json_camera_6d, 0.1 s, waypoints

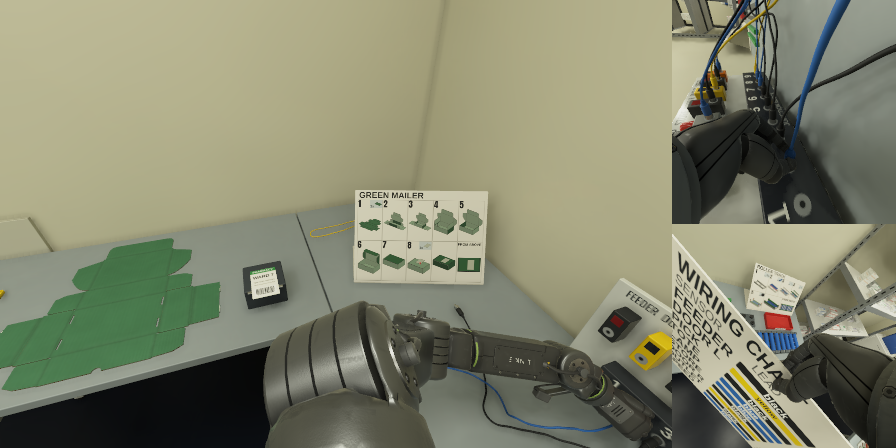R 286 579 -566, -16 76 63, 87 42 -27, 0, tips 13 33 104, 18 44 105, 4 43 104, -11 40 102, -23 41 91. L 571 386 589, 69 39 62, -39 -52 76, 1, tips 12 -29 103, 14 -49 105, 6 -38 53, -9 -36 47, -19 -35 42. Base. Head 86 34. Camera 1562, 0 -83 -56
{"right": {"position": [0.286, 0.579, -0.566], "rotation": [0.468, -0.506, 0.724, 0.868, 0.415, -0.271], "gripper": 0.000, "thumb": [0.013, 0.033, 0.104], "index": [0.018, 0.044, 0.105], "middle": [0.004, 0.043, 0.104], "ring": [-0.011, 0.040, 0.102], "little": [-0.023, 0.041, 0.091]}, "left": {"position": [0.571, 0.386, 0.589], "rotation": [-0.613, 0.763, 0.205, -0.391, -0.519, 0.760], "gripper": 0.001, "thumb": [0.012, -0.029, 0.103], "index": [0.014, -0.049, 0.105], "middle": [0.006, -0.038, 0.053], "ring": [-0.009, -0.036, 0.047], "little": [-0.019, -0.035, 0.042]}, "base": [0.000, 0.000, 0.000], "head": [1.499, 0.601]}

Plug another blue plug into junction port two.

{"right": {"position": [0.284, 0.578, -0.567], "rotation": [0.468, -0.506, 0.724, 0.869, 0.415, -0.272], "gripper": 0.001, "thumb": [0.013, 0.064, 0.086], "index": [0.016, 0.022, 0.093], "middle": [0.004, 0.039, 0.102], "ring": [-0.009, 0.034, 0.099], "little": [-0.024, 0.040, 0.091]}, "left": {"position": [0.574, 0.386, 0.589], "rotation": [-0.617, 0.760, 0.206, -0.386, -0.520, 0.762], "gripper": 0.001, "thumb": [0.012, -0.028, 0.103], "index": [0.013, -0.050, 0.105], "middle": [0.006, -0.038, 0.053], "ring": [-0.009, -0.035, 0.047], "little": [-0.019, -0.035, 0.042]}, "base": [0.000, -0.001, 0.000], "head": [1.481, 0.605]}
